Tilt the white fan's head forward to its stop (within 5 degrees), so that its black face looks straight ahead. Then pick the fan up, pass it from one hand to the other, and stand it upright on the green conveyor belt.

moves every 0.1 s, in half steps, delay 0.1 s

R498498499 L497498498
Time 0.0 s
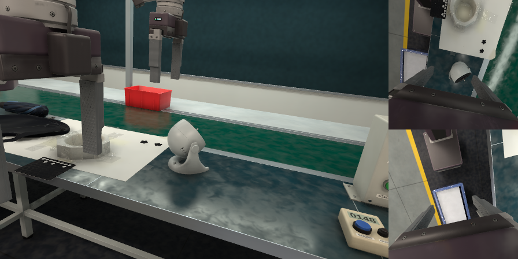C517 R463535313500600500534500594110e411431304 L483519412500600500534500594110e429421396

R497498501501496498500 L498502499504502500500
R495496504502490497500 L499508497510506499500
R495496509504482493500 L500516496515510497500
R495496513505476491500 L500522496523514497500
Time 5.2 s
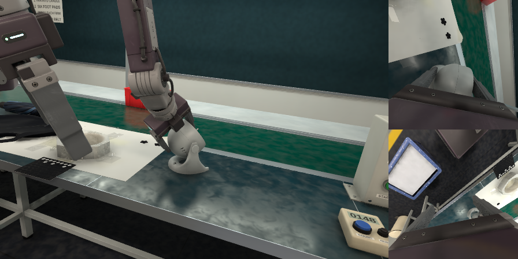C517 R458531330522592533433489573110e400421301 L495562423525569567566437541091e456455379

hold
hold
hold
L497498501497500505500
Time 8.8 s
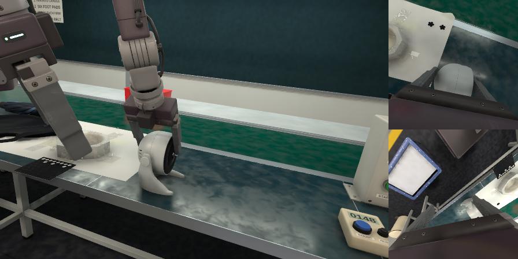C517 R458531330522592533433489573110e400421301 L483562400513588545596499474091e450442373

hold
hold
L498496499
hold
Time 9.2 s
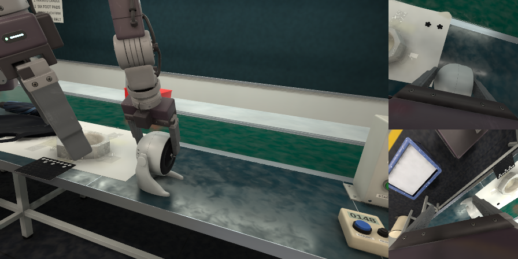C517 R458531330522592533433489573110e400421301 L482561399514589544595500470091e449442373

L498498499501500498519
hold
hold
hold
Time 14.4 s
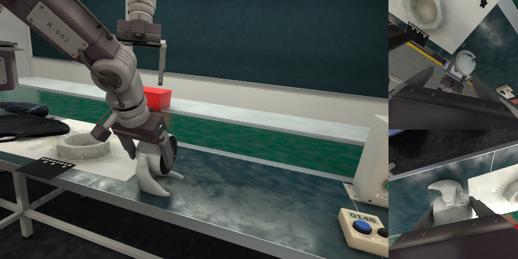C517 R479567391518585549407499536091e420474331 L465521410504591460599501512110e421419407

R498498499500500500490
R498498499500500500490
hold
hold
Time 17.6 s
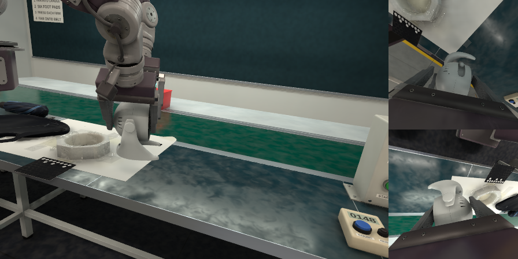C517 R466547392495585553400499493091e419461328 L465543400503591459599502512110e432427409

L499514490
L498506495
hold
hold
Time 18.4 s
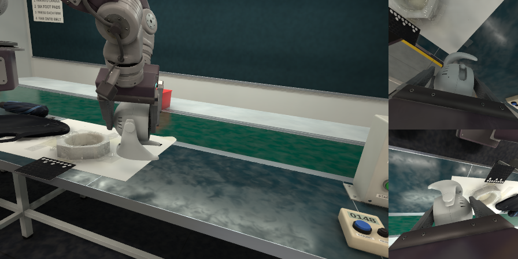C517 R466547392495585553400499493091e419461328 L466546398503591459599502512092e434430410

L497498498500500500490
L497496498500500500490
L497496498500500500490
L497498498
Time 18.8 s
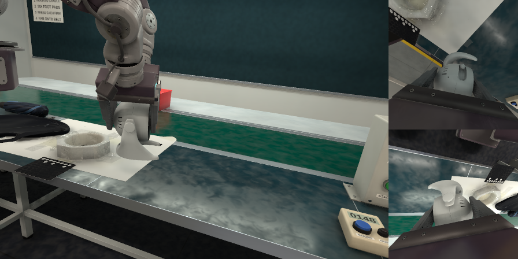C517 R466546392495585553400499493091e419461328 L466546398503591459599502513091e434429410

hold
hold
hold
hold
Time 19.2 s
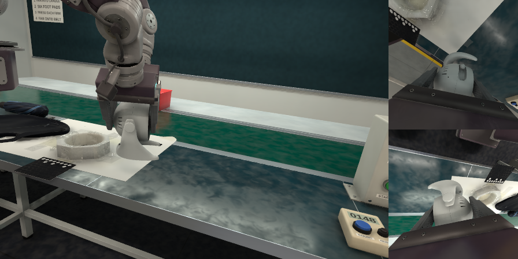C517 R466547392495585553400499493091e419461328 L466546398503591459599502513091e434429410

R498498499500500500519
hold
hold
hold
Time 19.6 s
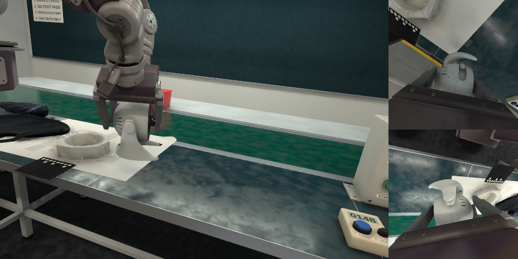C517 R467546392495585553400498493110e419461328 L465547398503591459599502513091e434430410

R497490494
R497474485
R499456474
R501444466
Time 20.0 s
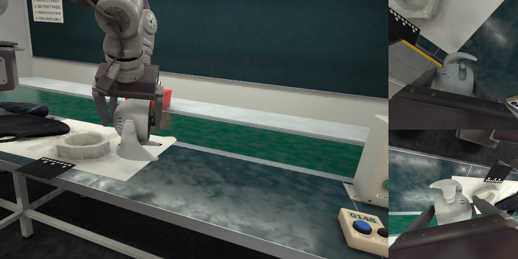C517 R467543390495585553400499493110e419459328 L466547398503591459599502512091e434430410

R501440462
R501442462
R499452469 L497496505501496498500
R498466478 L497498517500490500500
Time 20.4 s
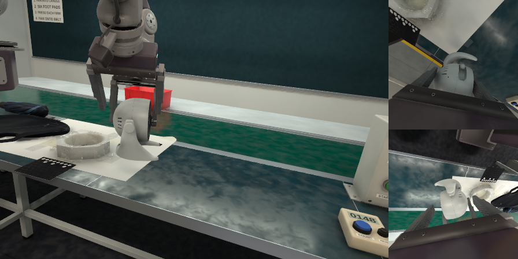C517 R468531382495585553400499493110e417449323 L466547398503591459599502513091e434430410

R497480485 L497498533500482500500
R497490494 L496498548500476500500
L496498560500468500500
L496498567500464500500
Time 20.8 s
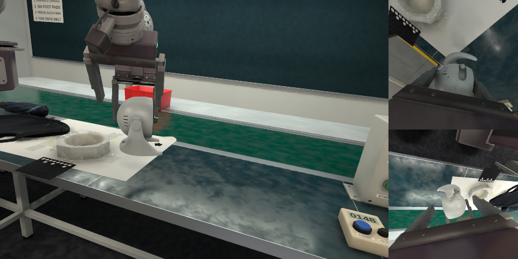C517 R468527380495585553400498493110e416446321 L465547407509591460596502527091e432430413

L496500569501462498500
L493500569501462498500
L493498569500462500500
L495498570500462500500
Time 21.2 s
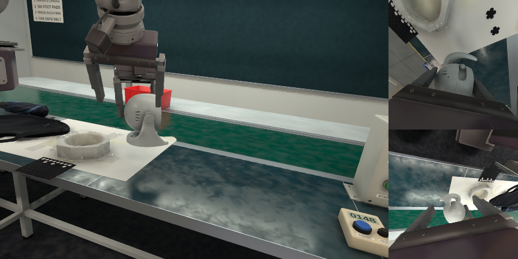C517 R468528380495585553400498493110e416446321 L465548422520591464585502553091e427431421

L496498571500462500500
L495498573500462500500
L495498570500462500500
L495498570503462499500
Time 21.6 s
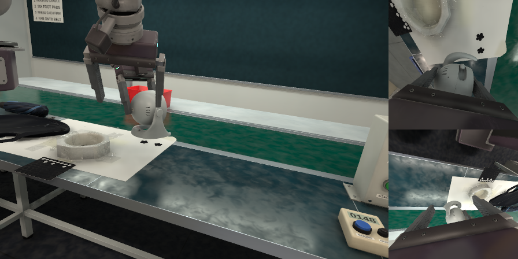C517 R468528380495585553400498493110e416446321 L464548438529591471566503575091e423433427

L495496570503462499500
L495498570500462500500
L495498570500462500500
L494498572501462498500
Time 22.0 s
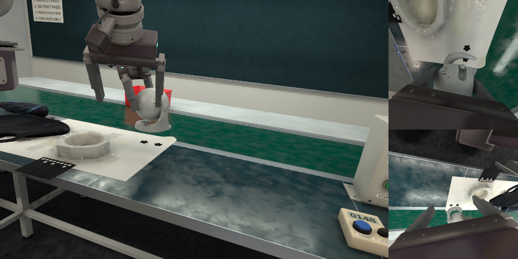C517 R468528380495585553400498493110e416446320 L464548453536591481542503591091e419435432

L494498572501462498500
L495496573501462498500
L495496573503462499500
L494496572503460499500
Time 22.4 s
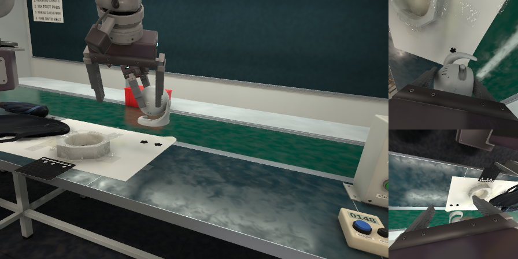C517 R468528380495585553400498493110e416446320 L463549469540591491515503599091e416438436

L494498572503460499500
L492500571500462500500
L492500571500462500500
L492500571501462498500
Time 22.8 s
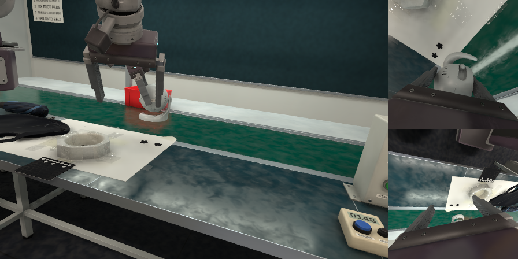C517 R468528380495585553400498493110e416446320 L462549485540592503486503599091e415442440

L494500572503462499500
L493498574503462499500
L491498573503462499500
L489496572503462499500
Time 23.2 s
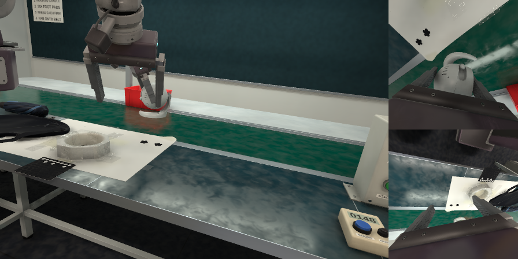C517 R468528380495585553400498493110e416446320 L460550501537592515458503591091e415448443

L490502566503464499500
L491512557501468498500
L494530543501476498500
L498548524503486499500
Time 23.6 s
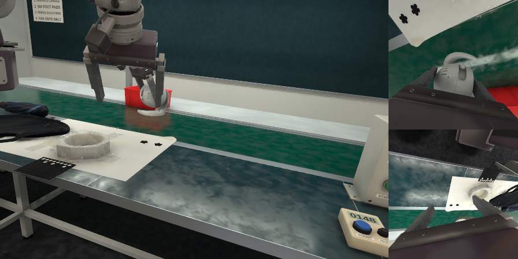C517 R468527380495585553400499493110e416446320 L459553515533592523437503577091e415456447

L500554509503494499500
L499544502503498499500
L498528499
hold
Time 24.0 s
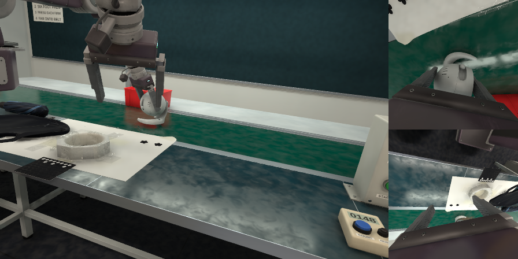C517 R468528380495585553400498493110e416446320 L459564517531591525433502574091e416466449

hold
hold
hold
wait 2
R498498496 L498492496
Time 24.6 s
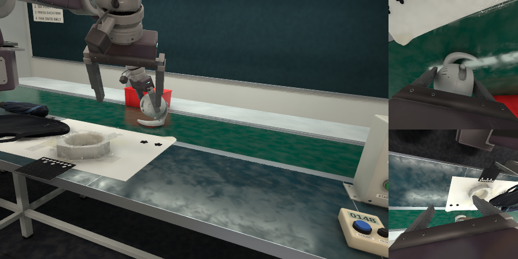C517 R468528380495585553400498493110e416446320 L459565517531591526433502574091e416468449

hold
R499498497
L499496497
hold
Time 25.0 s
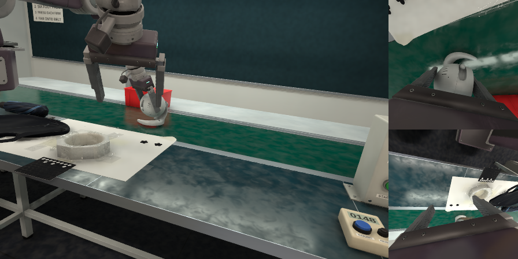C517 R468527380495585553400498493110e416446320 L459564517531591526433502574091e416467449

hold
R498498496 L499496497
L498500496
L498504496
L497504498
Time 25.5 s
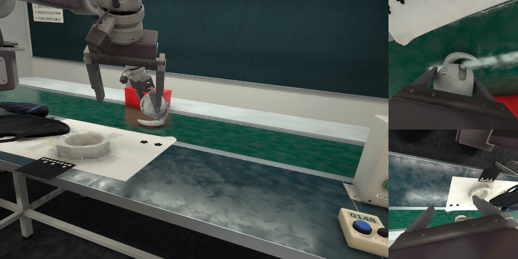C517 R468527380495585553400498493110e416446320 L459565517531591526433502574091e416468449

L498504499
L498504499
L499504497
L499506497
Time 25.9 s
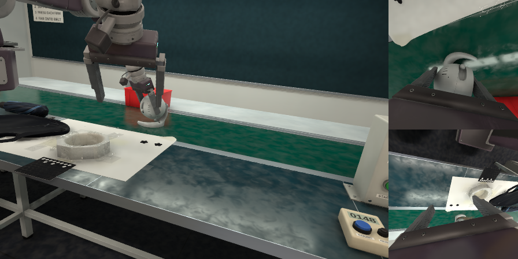C517 R468527380495585553400498493110e416446320 L459567517531591526433502574091e416469450

hold
L498500499500500500500
hold
hold
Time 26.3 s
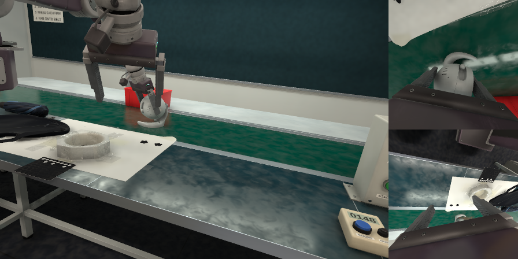C517 R468527380495585553400499493110e416446320 L459567517531591526433502574091e416469450

L499500497
hold
hold
L499500497498500499518
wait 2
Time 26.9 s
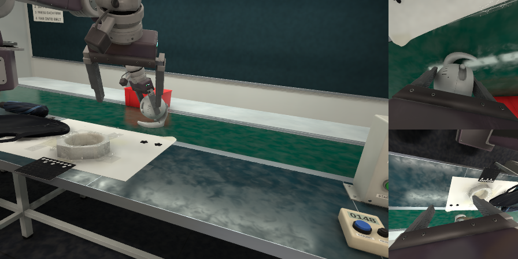C517 R468527380495585553400498493110e416446320 L459567517532591526433502574091e416469450

hold
L496492495
L490472490
L483450486
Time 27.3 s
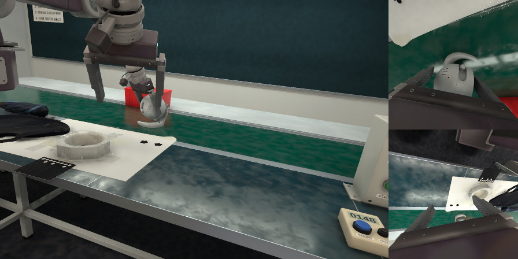C517 R468527380495585553400498493110e416446320 L459567517532591526433502574109e416469450

L473428478
L466412474
L466404471
L468406471
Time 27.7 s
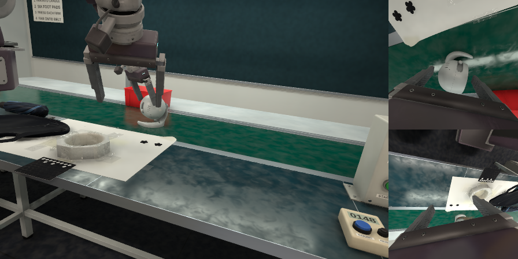C517 R468527380495585553400498493110e416446320 L454553513532591526433502574109e413453446

L474424476
L480446482
L490472490
hold
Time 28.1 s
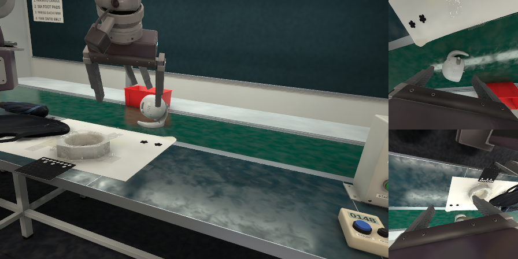C517 R468527380495585553400498493110e417446320 L449537509532591526433502574109e409439440

hold
hold
hold
hold
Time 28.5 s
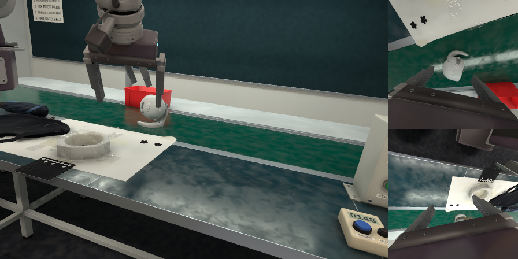C517 R468527380495585553400498493110e416446320 L448536508532591526433502574109e409439440

hold
L498500499
hold
hold
hold
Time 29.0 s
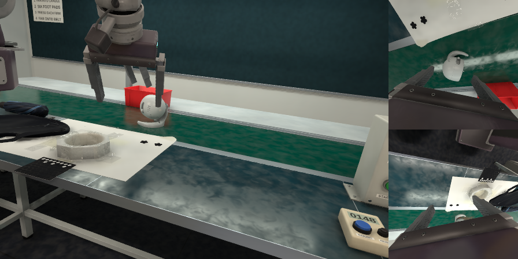C517 R468527380495585553400498493110e416446320 L448536508532591526433502574109e409439440

hold
hold
hold
hold
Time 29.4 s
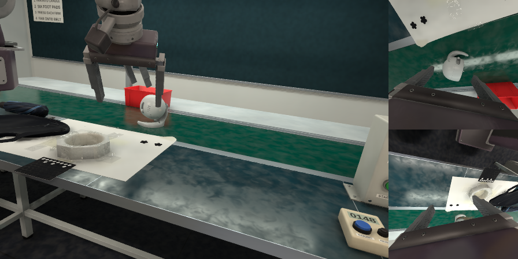C517 R468527380495585553400498493110e416446320 L448536508532591526433502574109e409439440

hold
hold
hold
hold
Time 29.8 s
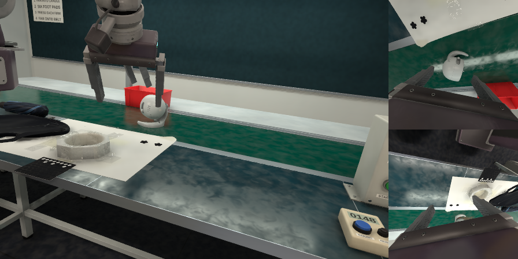C517 R468527380495585553400498493110e416446320 L448536508532591526433502574109e409439440

done
